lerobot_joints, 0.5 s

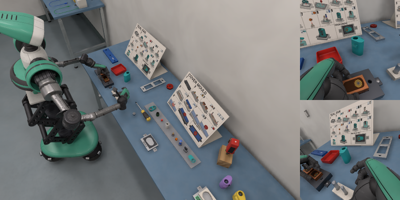R joints 13 70 -22 91 136 -52 -21, 452 -277 77, -22 79 -57, 96 28 1, 51, tips 15 2 125, 14 92 126, 7 44 74, -10 40 66, -22 39 59. L joints 15 13 -37 116 10 -68 55, 442 -51 40, 0 -53 -85, -100 -1 1, 21, tips 15 -21 125, 15 -68 125, 6 -45 63, -10 -42 56, -22 -42 51. Torso joints 254. Base. Camera 105 -1268 1237, 34 54 -77, 85 -52 1
{"right_j1.pos": 12.7, "right_j2.pos": 70.0, "right_j3.pos": -22.4, "right_j4.pos": 91.4, "right_j5.pos": 136.4, "right_j6.pos": -51.9, "right_j7.pos": -20.8, "right_grip.pos": 53, "right_thumb_x.pos": 15.1, "right_thumb_y.pos": 2.2, "right_thumb_z.pos": 124.5, "right_index_x.pos": 14.4, "right_index_y.pos": 92.0, "right_index_z.pos": 125.7, "right_middle_x.pos": 6.6, "right_middle_y.pos": 43.8, "right_middle_z.pos": 74.3, "right_ring_x.pos": -9.7, "right_ring_y.pos": 40.3, "right_ring_z.pos": 66.1, "right_little_x.pos": -21.5, "right_little_y.pos": 39.5, "right_little_z.pos": 59.5, "left_j1.pos": 14.6, "left_j2.pos": 13.1, "left_j3.pos": -37.0, "left_j4.pos": 116.4, "left_j5.pos": 10.2, "left_j6.pos": -67.7, "left_j7.pos": 54.5, "left_grip.pos": 22, "left_thumb_x.pos": 15.0, "left_thumb_y.pos": -20.8, "left_thumb_z.pos": 124.6, "left_index_x.pos": 15.2, "left_index_y.pos": -68.4, "left_index_z.pos": 125.2, "left_middle_x.pos": 6.5, "left_middle_y.pos": -45.0, "left_middle_z.pos": 62.5, "left_ring_x.pos": -10.0, "left_ring_y.pos": -42.2, "left_ring_z.pos": 56.0, "left_little_x.pos": -21.7, "left_little_y.pos": -41.5, "left_little_z.pos": 50.8, "t1.pos": 253.9, "forward.pos": 0.0, "left.pos": 0.0, "turn_left.pos": 0.0}

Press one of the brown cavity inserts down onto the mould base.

{"right_j1.pos": 12.8, "right_j2.pos": 69.9, "right_j3.pos": -22.5, "right_j4.pos": 91.3, "right_j5.pos": 136.3, "right_j6.pos": -52.0, "right_j7.pos": -20.8, "right_grip.pos": 53, "right_thumb_x.pos": 14.7, "right_thumb_y.pos": 1.3, "right_thumb_z.pos": 124.5, "right_index_x.pos": 14.5, "right_index_y.pos": 92.2, "right_index_z.pos": 125.7, "right_middle_x.pos": 6.6, "right_middle_y.pos": 43.9, "right_middle_z.pos": 73.6, "right_ring_x.pos": -9.8, "right_ring_y.pos": 40.2, "right_ring_z.pos": 65.4, "right_little_x.pos": -21.1, "right_little_y.pos": 39.4, "right_little_z.pos": 58.9, "left_j1.pos": 14.4, "left_j2.pos": 13.0, "left_j3.pos": -37.2, "left_j4.pos": 116.3, "left_j5.pos": 9.7, "left_j6.pos": -67.5, "left_j7.pos": 54.6, "left_grip.pos": 24, "left_thumb_x.pos": 14.9, "left_thumb_y.pos": -18.6, "left_thumb_z.pos": 124.5, "left_index_x.pos": 15.2, "left_index_y.pos": -69.6, "left_index_z.pos": 125.3, "left_middle_x.pos": 6.5, "left_middle_y.pos": -45.0, "left_middle_z.pos": 62.4, "left_ring_x.pos": -10.1, "left_ring_y.pos": -42.6, "left_ring_z.pos": 55.9, "left_little_x.pos": -21.3, "left_little_y.pos": -41.5, "left_little_z.pos": 50.7, "t1.pos": 253.7, "forward.pos": 0.0, "left.pos": 0.0, "turn_left.pos": 0.0}
